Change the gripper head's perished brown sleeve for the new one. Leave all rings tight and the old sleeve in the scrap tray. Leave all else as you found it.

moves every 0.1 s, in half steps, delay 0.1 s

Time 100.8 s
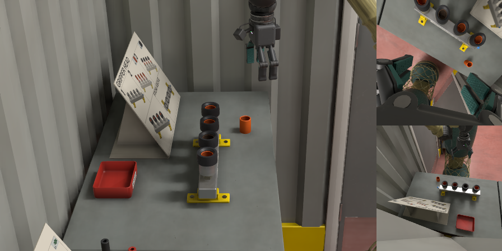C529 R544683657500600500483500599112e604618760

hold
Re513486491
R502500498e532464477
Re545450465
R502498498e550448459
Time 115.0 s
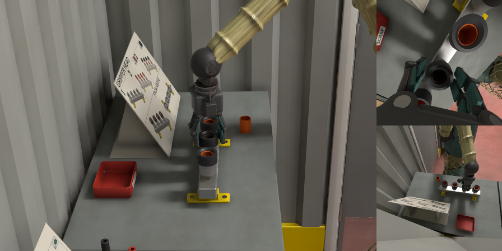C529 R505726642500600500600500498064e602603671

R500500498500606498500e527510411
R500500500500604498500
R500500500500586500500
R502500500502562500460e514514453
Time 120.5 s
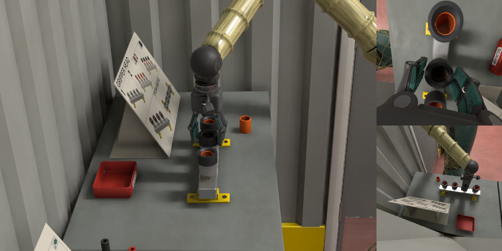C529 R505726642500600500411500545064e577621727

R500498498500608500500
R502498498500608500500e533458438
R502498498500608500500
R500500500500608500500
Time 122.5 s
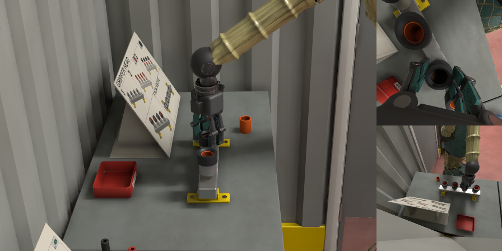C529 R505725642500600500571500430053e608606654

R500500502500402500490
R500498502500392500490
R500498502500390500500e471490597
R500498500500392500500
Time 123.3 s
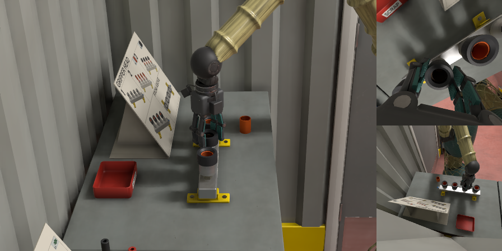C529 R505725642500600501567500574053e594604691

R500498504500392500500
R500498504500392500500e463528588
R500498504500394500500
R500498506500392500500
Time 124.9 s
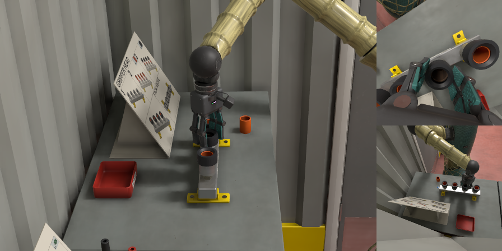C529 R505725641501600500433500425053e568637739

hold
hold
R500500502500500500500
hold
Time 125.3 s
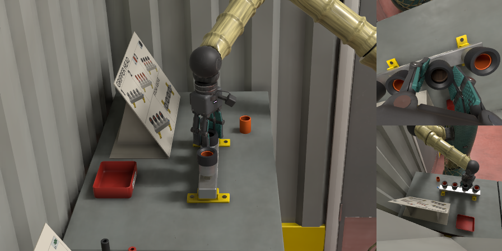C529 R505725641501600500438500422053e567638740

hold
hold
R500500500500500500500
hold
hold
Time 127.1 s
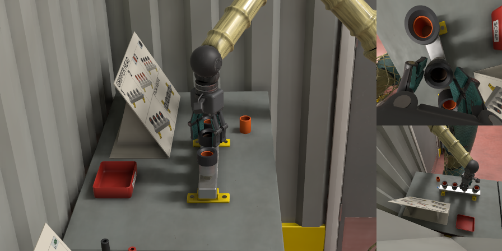C529 R505725642500600500436500577064e581616721

R500498500500608500500
R502500498500608500500e536464430
R502500498500608500500
R500500500500608500500
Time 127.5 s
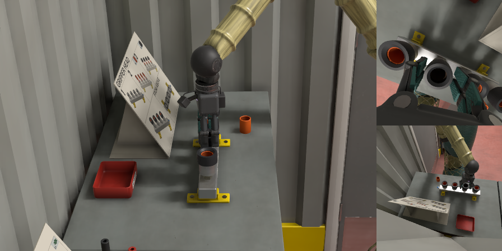C529 R505725642500600500514500599064e589608705

R500498498500608500500e534474420
R500498498500608500500
R500500500500608500500
R502500498500608500500
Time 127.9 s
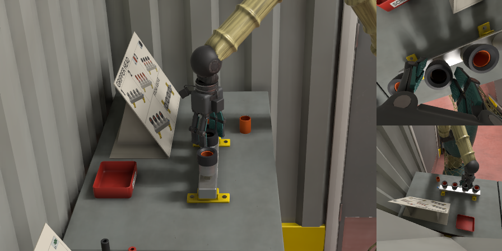C529 R505725642500600500582500557064e597603686

R502500498500608498500e532496414
R500500500500608500500
R500502500500608500500
R500500498500608500500e527512413
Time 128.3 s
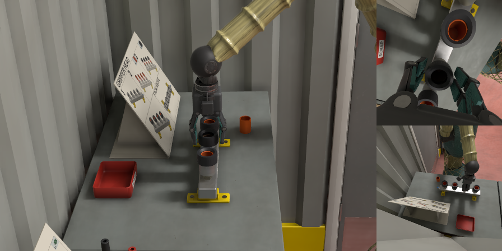C529 R505725642500600500597500477064e604603666

R500500498500604500500
R500500500500586500500
R502500500500560500460
R502500500500514500460
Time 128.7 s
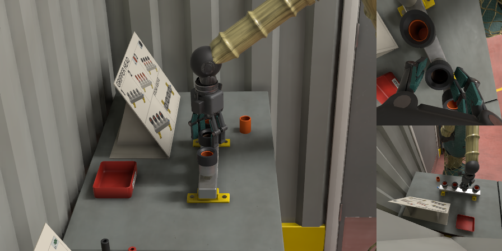C529 R505725642500600500564500423062e609606651

R500500500500468500460
R500500500500428500490
R500500500500402500490e476482585
R500500500500392500490
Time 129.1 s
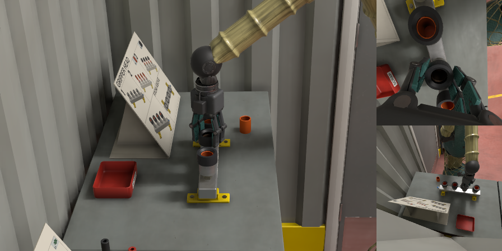C529 R505725642500600500591500459054e606604662

R500498500500390500500
R500498500500392500500e467494594
R500498498500392500500
R500498500500392500500
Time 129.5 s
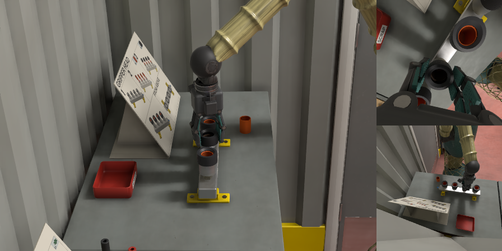C529 R505725642500600501591499541054e599603681

R502498498498392500500e465512594
R502498498498392500500
R502498500498392500500e463524592
R502498500498392500500
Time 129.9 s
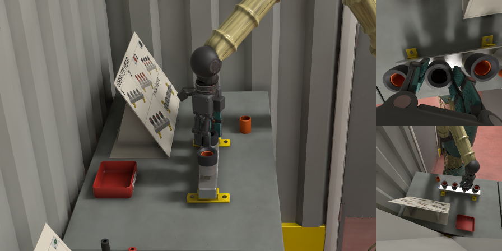C529 R505725642500600501532499595054e591606700

R502496500498392500500e462532586
R502496500500392500500
R502496500500392500500e462542576
R502496500500392500500
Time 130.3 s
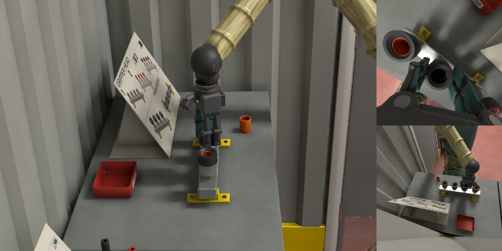C529 R505725641500600500451500587054e583614717

R502496500500392500500
R502496500500392500500e465546556
R502496500500392500500
R502496500500392500500
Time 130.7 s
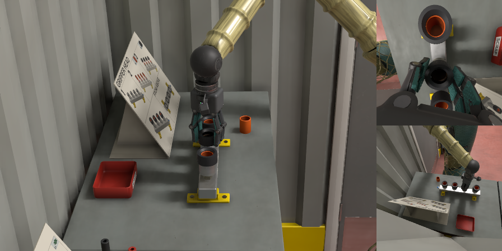C529 R505724641500600500403500523054e575624729

R502496500500392500500e470548542
R500496500500392500500
R500496500500396500500
R502498500500414500500e481536525
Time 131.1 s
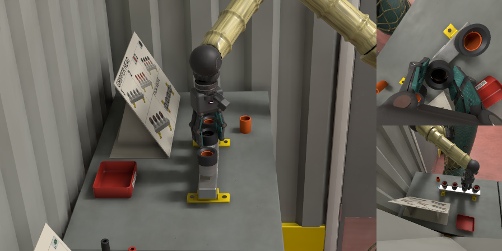C529 R505724641500600500416500445054e570633737

R502502498500434500500
R502500498500464500500
R502496498
hold
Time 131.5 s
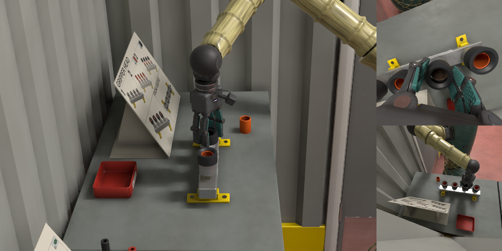C529 R505724641500600500437500422054e568637740

R500494500
hold
hold
hold
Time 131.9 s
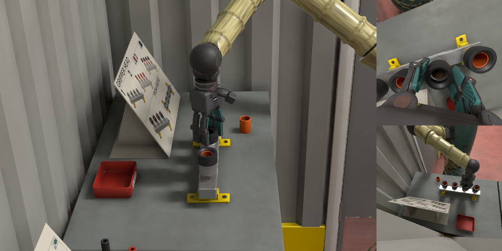C529 R505723641500600500437500422054e568637740

hold
R502490498
R502478498
R502456498500508500500
R510440499500520500500e520476501
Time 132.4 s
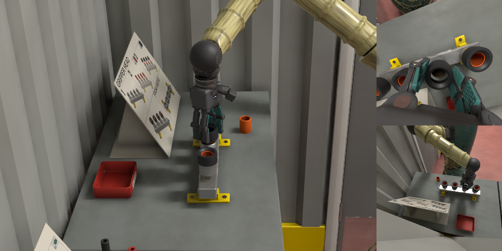C529 R505718641500600500435500424054e569635739

R542446496500528500500e532468510
R576462494500534500500e541460514
R596480493502534500500e545458514
R601498491500532498500
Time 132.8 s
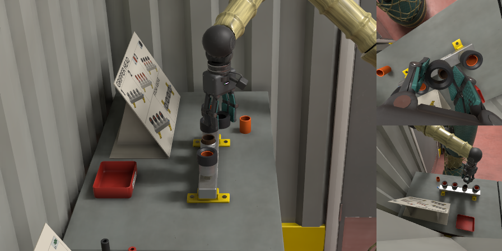C529 R519709640499600500419499442054e578627742

R583530492500534498500
R560560495500538498500
R532586496500536498500
R510598499500532498500e479510479
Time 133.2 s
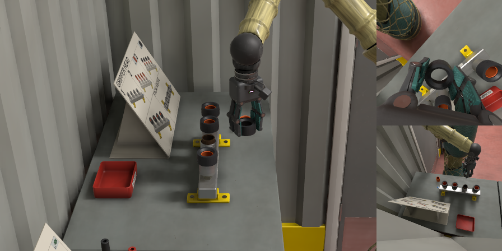C529 R533721639500600500406500466054e582622740

R500604500500532500500e471516474
R498604500498532500500
R500596498498530500500
R500588498500526502500
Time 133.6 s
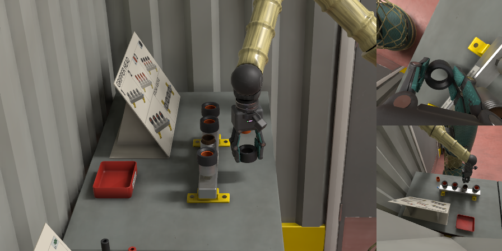C529 R533744639501600500401501489054e576625733

R500570500500522502500e480510469
R502552500500516500500e483510481
R500530502e489508487
R500518500e494504494
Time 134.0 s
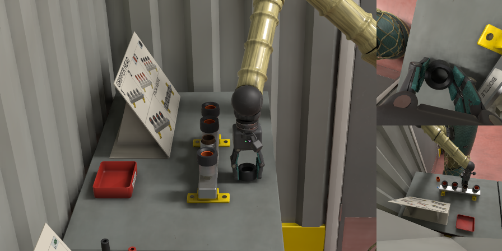C529 R533756639501600500400501501054e572627728

Re498502498
hold
R500504500
hold
R500500500
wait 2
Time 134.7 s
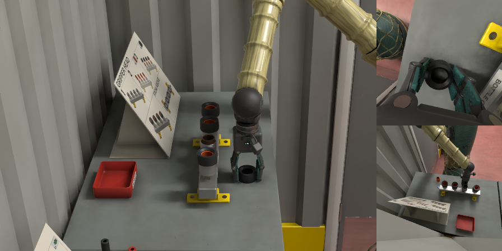C529 R533756639500600500400500501054e572627728

hold
R500500498500500500514
hold
hold
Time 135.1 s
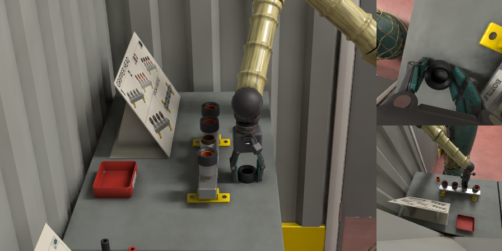C529 R533757639500600500400500501069e572627728

hold
hold
R500494500
R500486500500500500488
R502466500
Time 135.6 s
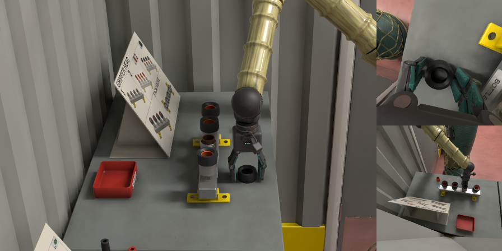C529 R533755639500600500400500501063e572627728

R502446500
R500426500e529478526
R502410500e533476528
R502404500e537474526
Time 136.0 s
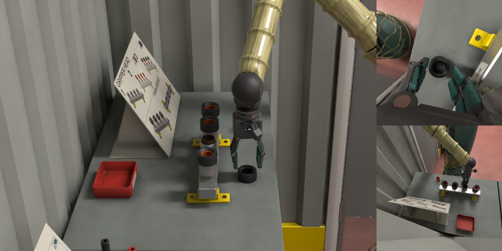C529 R533740639500600499400500501057e579622733

R500404500e535476522
R488406499e529482518
R470410502e519488511
R444434503e500502502
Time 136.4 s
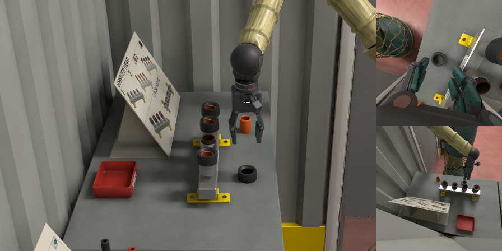C529 R530719640500600500400500501057e585618737

R420458504e480514491
R410486505e467522482
R410506507e463526480
R428520506e467524482
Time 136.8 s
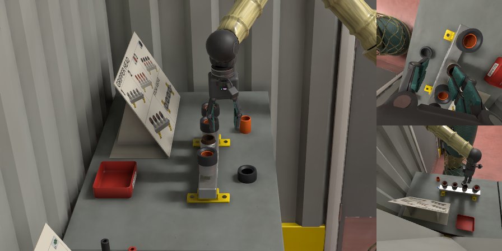C529 R512714641501600500400501501057e579622734

R452532504e473520487
R476534501e482514491
R492532500e490510495
R500526500e494508500
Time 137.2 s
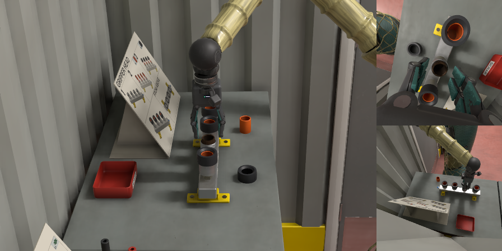C529 R505721641501600500400501501057e574626732

R502520500
R500512500
R500506498
hold
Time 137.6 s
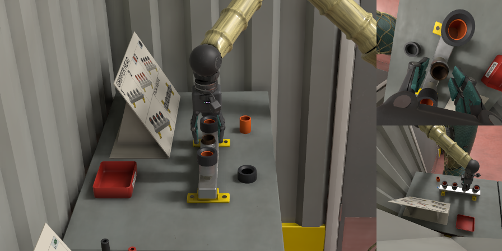C529 R505724641500600500400500501057e574627732

R502500500500500500473
hold
hold
R500500498
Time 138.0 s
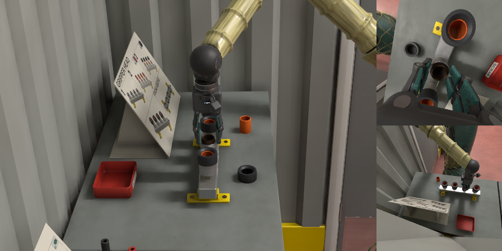C529 R505724642500600500400500501030e574627732

hold
R500500500500500500497
R500500500
hold
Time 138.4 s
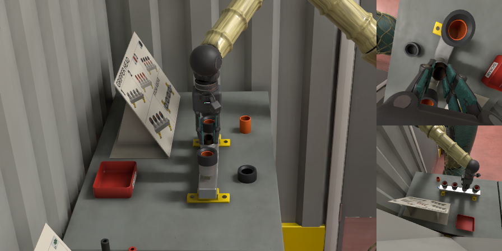C529 R505724641500600500400500501028e574627732

hold
R500494498
R500486498
R502474500
R502464500
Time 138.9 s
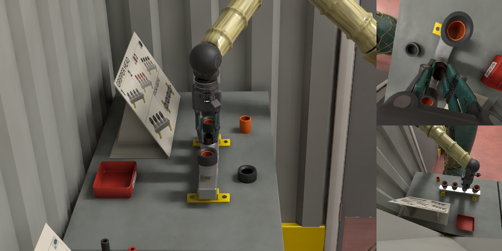C529 R505721641500600500400500501028e575626732

R500458500
R496456498500504500500
R470458498500516500500e501494488
R442462499500530500500e489500471
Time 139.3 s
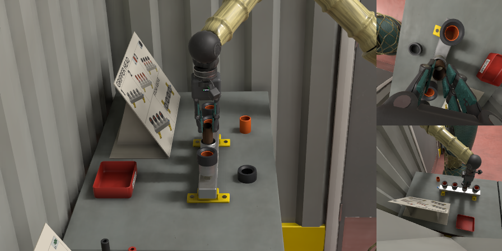C529 R502712641500600500400500506028e576623731

R414476498500536500500e476510455
R398490497500538500500e465520442
R390496496500538500500e457530438
R388500498500538500500e455536436
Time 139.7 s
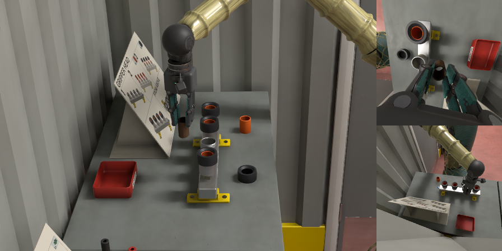C529 R481708641501600499406501534028e569628719

R388502498500538502500e453542432
R390504498502538502500e454550428
R392514498502542502500e450562425
R394528499500544502500
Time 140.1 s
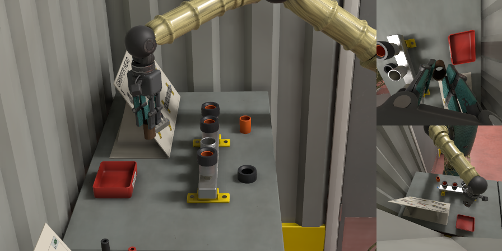C529 R457709641501600500420501560028e558639703

R410554499500548502500
R428576498502550502500
R454584498502542502500
R476580499500534504500
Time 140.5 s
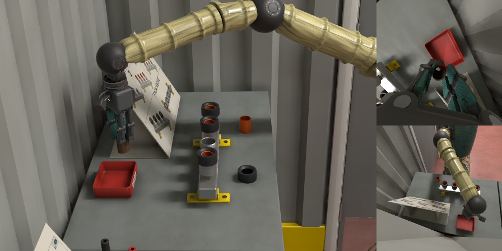C529 R441724640501600500445501584028e549656691

R494558502500522504500
R500532502500514502500
R500514500
hold
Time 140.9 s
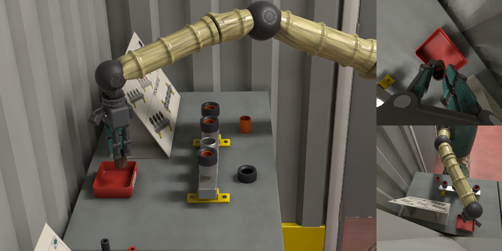C529 R440732641500600500456500590028e548658691

R502500500
hold
R502502498
R500510498
